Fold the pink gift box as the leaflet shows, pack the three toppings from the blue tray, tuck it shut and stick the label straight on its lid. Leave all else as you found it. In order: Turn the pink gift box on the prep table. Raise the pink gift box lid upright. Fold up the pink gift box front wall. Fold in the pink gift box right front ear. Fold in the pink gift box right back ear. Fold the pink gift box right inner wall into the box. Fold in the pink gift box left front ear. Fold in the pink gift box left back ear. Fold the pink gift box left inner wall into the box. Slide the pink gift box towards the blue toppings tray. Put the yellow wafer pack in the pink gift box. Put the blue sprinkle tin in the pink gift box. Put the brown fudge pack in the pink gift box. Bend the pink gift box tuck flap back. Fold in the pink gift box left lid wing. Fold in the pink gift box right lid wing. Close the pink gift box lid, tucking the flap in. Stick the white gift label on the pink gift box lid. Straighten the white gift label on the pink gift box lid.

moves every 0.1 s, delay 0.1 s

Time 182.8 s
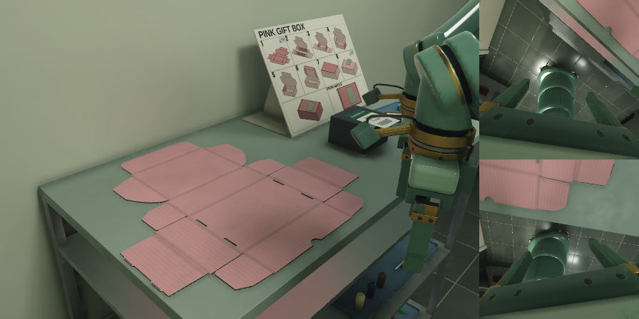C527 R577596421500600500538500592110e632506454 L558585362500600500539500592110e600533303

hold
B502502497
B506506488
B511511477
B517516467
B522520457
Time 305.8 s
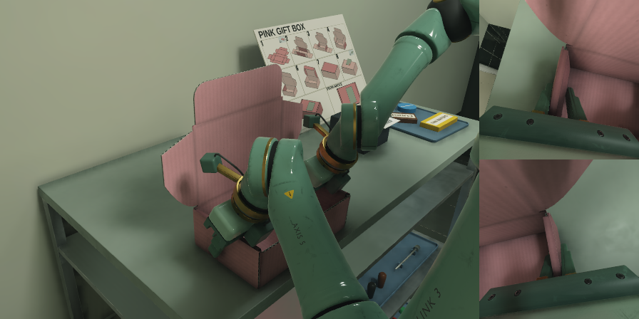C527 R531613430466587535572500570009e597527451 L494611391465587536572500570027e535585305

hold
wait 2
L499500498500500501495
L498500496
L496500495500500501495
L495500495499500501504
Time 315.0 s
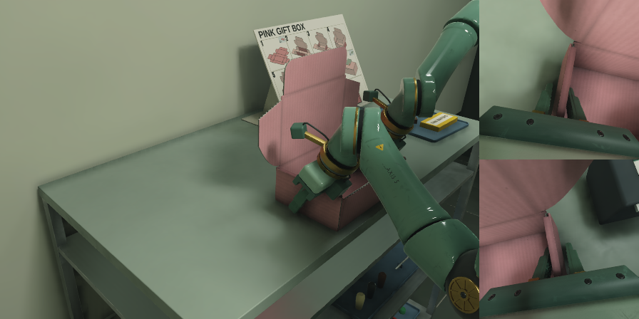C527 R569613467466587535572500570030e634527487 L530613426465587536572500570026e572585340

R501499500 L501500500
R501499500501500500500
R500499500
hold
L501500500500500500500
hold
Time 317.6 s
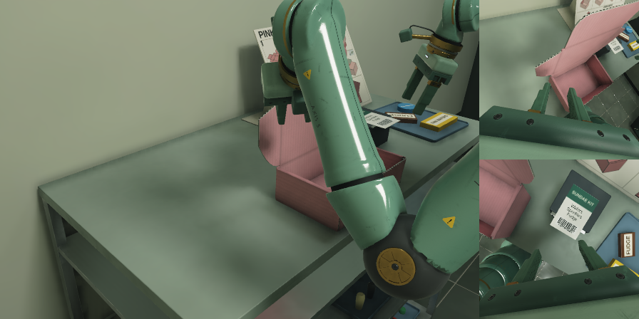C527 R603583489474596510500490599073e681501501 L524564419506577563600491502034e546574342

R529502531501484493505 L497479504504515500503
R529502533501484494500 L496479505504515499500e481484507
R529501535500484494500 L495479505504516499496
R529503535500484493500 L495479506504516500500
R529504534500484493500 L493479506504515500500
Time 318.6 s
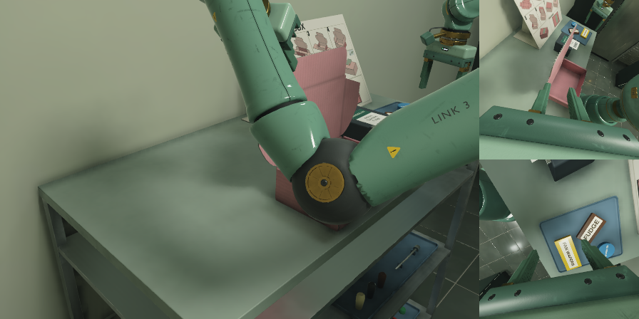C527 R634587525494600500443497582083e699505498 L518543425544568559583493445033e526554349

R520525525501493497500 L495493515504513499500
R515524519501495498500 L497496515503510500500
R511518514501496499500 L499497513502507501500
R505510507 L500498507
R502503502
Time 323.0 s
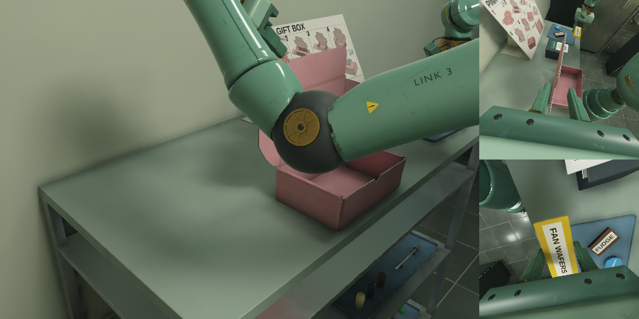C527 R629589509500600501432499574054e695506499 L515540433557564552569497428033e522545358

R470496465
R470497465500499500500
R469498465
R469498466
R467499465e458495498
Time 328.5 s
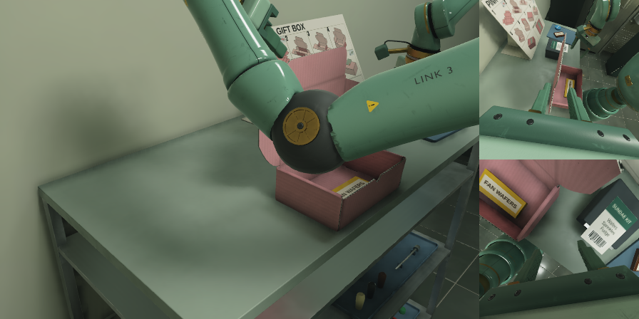C527 R593587477487599506492493599073e659498499 L515540433557564552569497428033e521544357

R525501541500516503500
R524501542501516503500e542512505
R524501543501516503500
R524500545501516503500
R523499544501516503504
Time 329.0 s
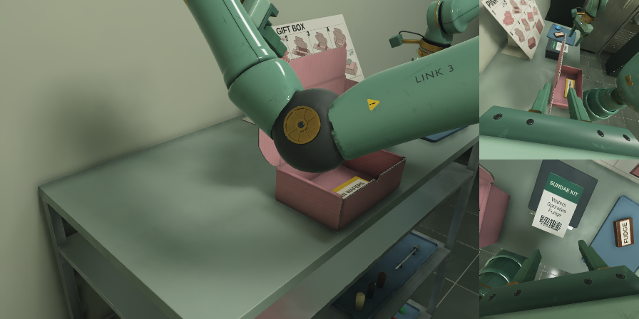C527 R607587500483598511523493597073e681502501 L516540433557564552569497428033e521544357

R523499545501516503500
R524500544500516503500
R524501543500516503497
R522501543501516503500
R522502544501515503500
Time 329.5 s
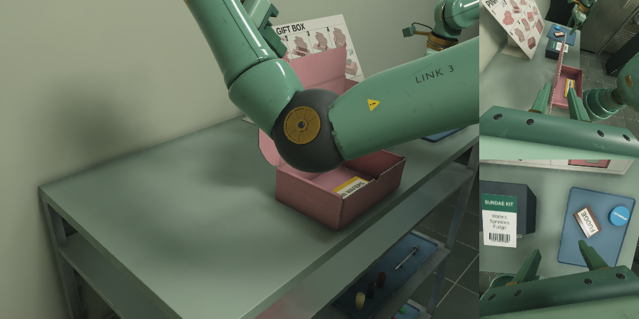C527 R618588522482597516549495587074e692504499 L515540433557564552569497428033e521544357

R522503545501515503500
R520506546501515503500
R518509546501515503500
R516512542501515503500
R514514538501515503500e488507503
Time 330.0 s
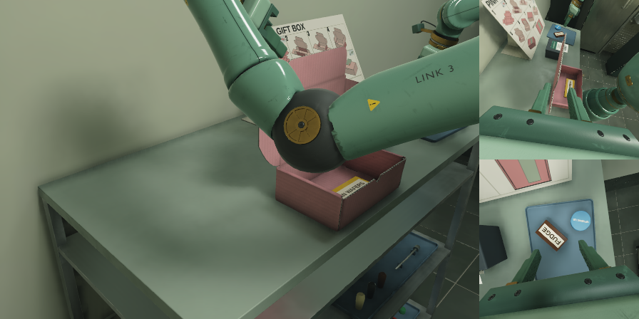C527 R629591546482596522572498570074e695508499 L515540433557564552569497428033e521544357

R510519533501512502500
R506523527501508502500
R504524519501505501500
R503520512
R501511505501501500500
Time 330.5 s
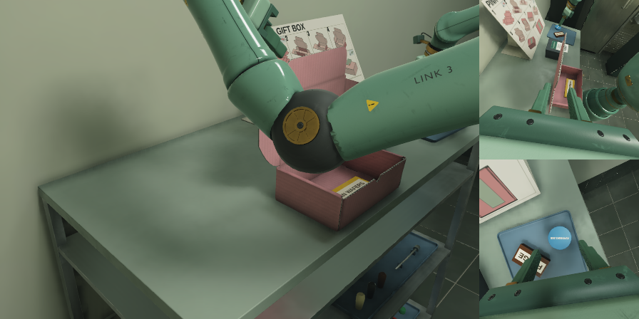C527 R634603561483595525583500556074e687515500 L515540433557564552569497428033e521544357

R499504501
hold
hold
hold
hold
R497506504500500501495
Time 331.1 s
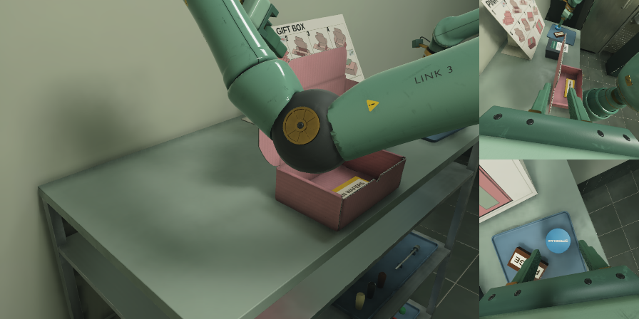C527 R634605562483595526583499556074e685517500 L515540433557564552569497428033e521544357

R494514508
R494519508
R495518506500500500497
R498510503
hold
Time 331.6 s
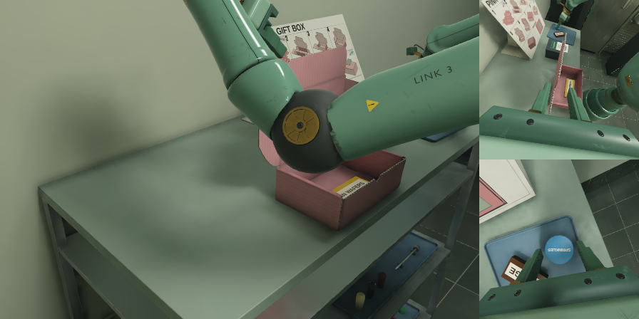C527 R632612565482595525583500556066e677524500 L515540433557564552569497428033e521544357

R501500500501500500500
R501500499501500500495
hold
R500500499500500500495
R500500500
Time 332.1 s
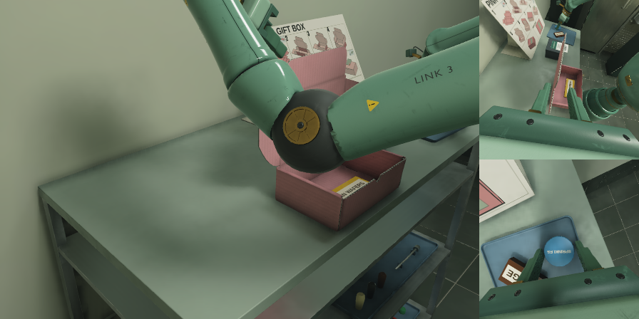C527 R632613566483595526583500556056e677524500 L515540433557564552569497428033e521544357

R500499500500500500495
hold
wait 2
R500499500500500500495
hold
hold
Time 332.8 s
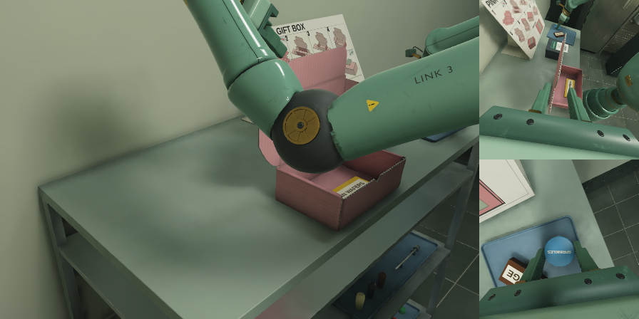C527 R631613566483595526583500556054e677525500 L515540433557564552569497428033e521544357

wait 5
R502489498
R503479496
R504471493e518476503
R504468488
R499468478
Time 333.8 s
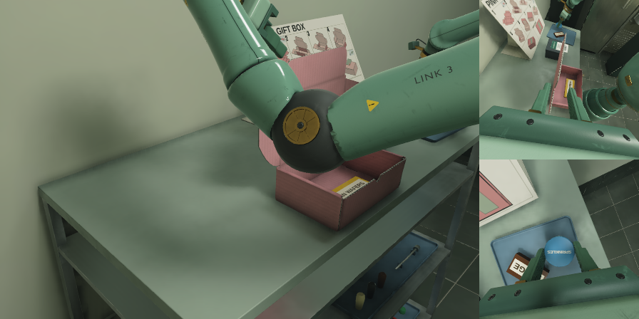C527 R632605564483595527583499556054e682518500 L515540433557564552569497428033e521544357

R492470468
R488475461
R486480457e516491497
R485486458499499500500
R484491460499498500500
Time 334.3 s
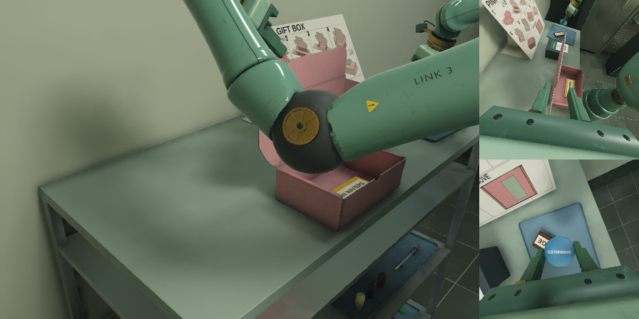C527 R628591547483595527583499556054e694508499 L515540433557564552569497428033e521545357

R482493458499498500500
R480494456499498500500
R479495457500497500500
R478496457500497500500
R478497457
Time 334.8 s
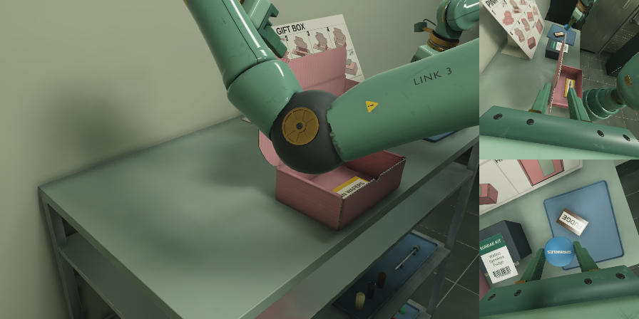C527 R618587524482595526581500559054e694506499 L515540433557564552569497428033e521545357

R478498458499498500500e476494504
R477498458499497500500
R477498460500497500500
R475498462500497500500
R473500463500497500500
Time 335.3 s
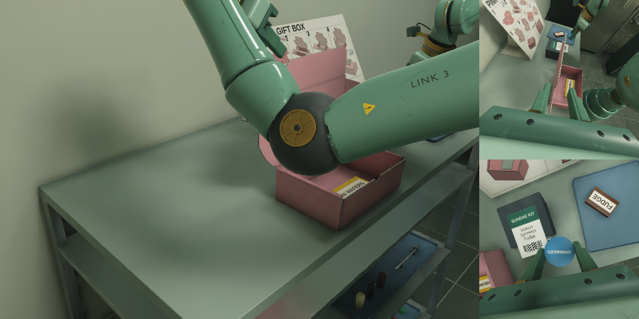C527 R605586502481595525578500563054e681503501 L515540433557564552569497428033e521545357

R472501463499497500500
R472501462499497500500
R472501463500497500500
R471501464500497500500
R469501465500497501500
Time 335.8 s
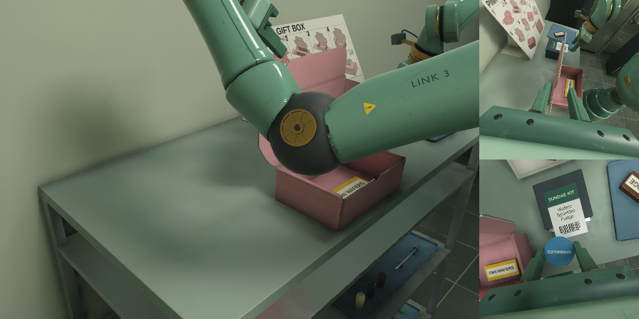C527 R589587480480595524574499567054e654503498 L515540433557564552569497428033e521545357

R467500466500497501500
R464500466
R463500467
R466502472
R469507479
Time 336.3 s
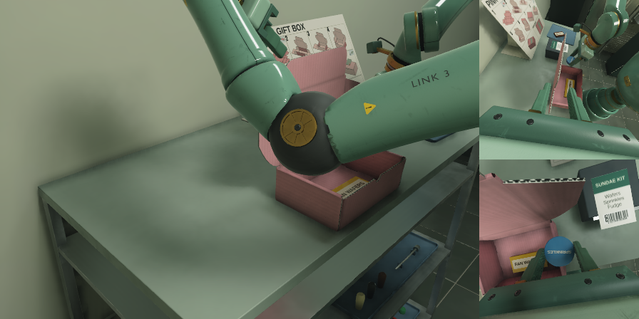C527 R571587464479595523572499569054e635504491 L515540433557564552569497428033e521545357

R474521487
R479535494e481526483
R487540499
R494539502
R499532503
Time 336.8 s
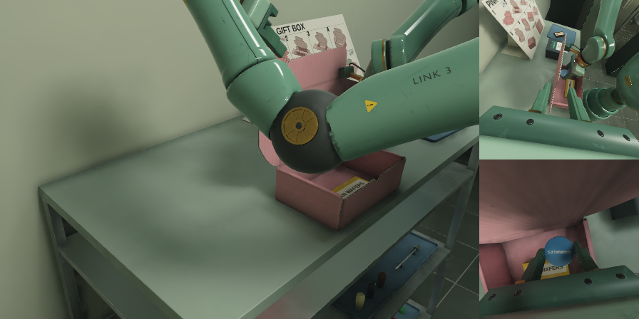C527 R558603457479595523572499569054e622518480 L515540433557564552569497428033e521544357

R500523503
R501515502500500500500
R501508501
R501503500
hold
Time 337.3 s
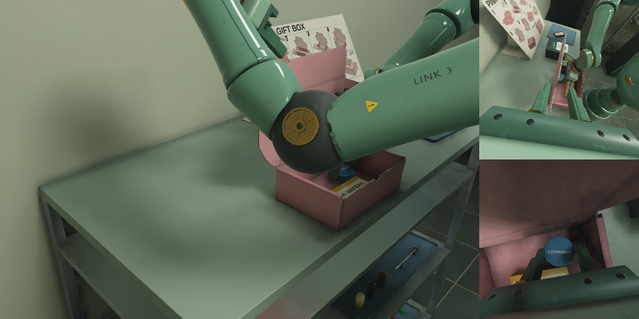C527 R557612458479595523572500569054e622523479 L515540433557564552569497428033e521544357

hold
hold
R500500500
R500501501500500500514
R500501500500500500509
hold
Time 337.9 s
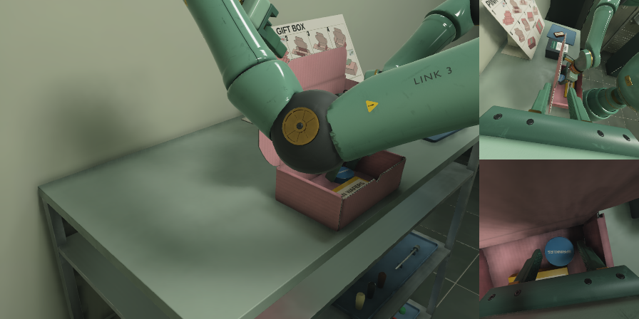C527 R557613458479595523572500569068e622524479 L515540433557564552569497428033e521544357

hold
hold
R501500500
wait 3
R501491499
R501481498
R503470497
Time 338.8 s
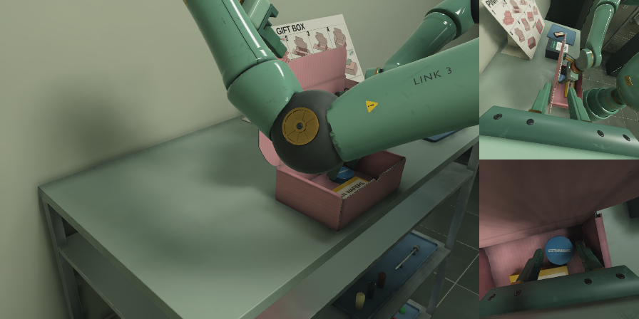C527 R558609458479595523572500569063e622521480 L515540433557564552569497428033e521544357

R506462497500500500506
R510458498
R515459499500501500500e509466510
R521472507500504499500
R526485516500507499508
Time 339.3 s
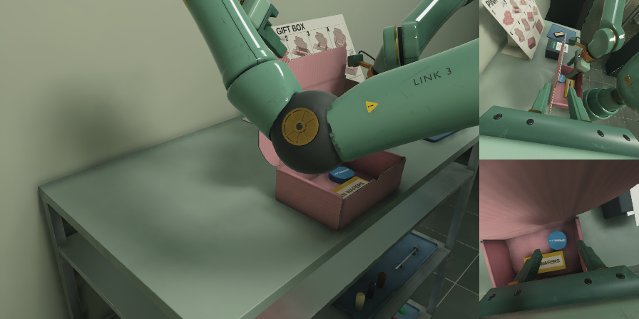C527 R563590457478595523573500569069e626509484 L515540433557564552569497428033e521545357

R533492526500509500500
R540495533500510500505
R541496536500511499500
R538496535500511499504
R535497536500512499500
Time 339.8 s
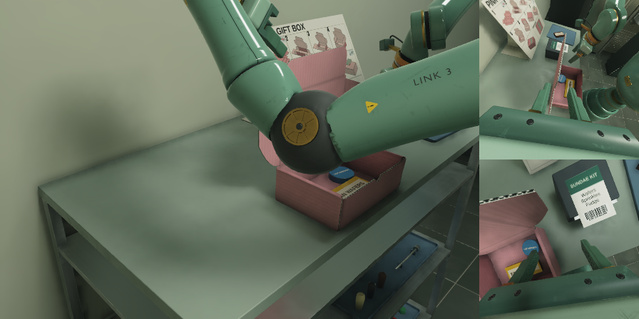C527 R582587472483595526584500555086e642502494 L516540433557564552569497428033e521545357

R532499536500514499504
R530500537500514500500
R529499538500514500503
R527498539500514499500
R525499538500514499503
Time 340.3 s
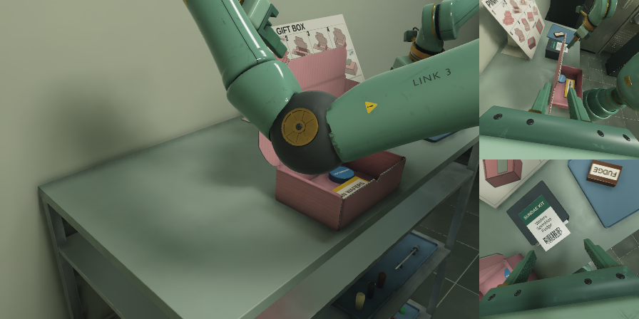C527 R598586493490595529595500532093e662501500 L515540433557564552569497428033e521545357

R525501538501513500500
R525501540501513500500e524500501
R524502542500512500500
R522503544500512500503
R520506544501512500500
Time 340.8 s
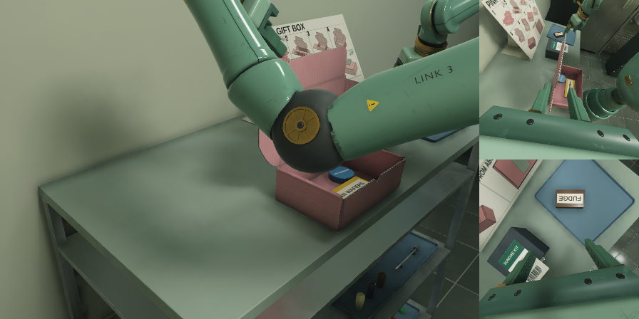C527 R612587515497595530600500508099e677501501 L515540433557564552569497428033e521544357

R516507544501511499500
R514510540500511499500
R510514534500510500500
R507522527501506500500
R504528521501503500500
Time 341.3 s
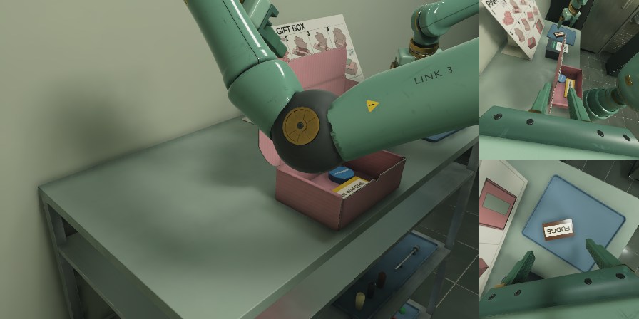C527 R620595537505595530599499488099e678508501 L515540433557564552569497428033e521544357

R502528515501502501500
R501522509e490511500
R500512503
R499504500500500500500
R500500499
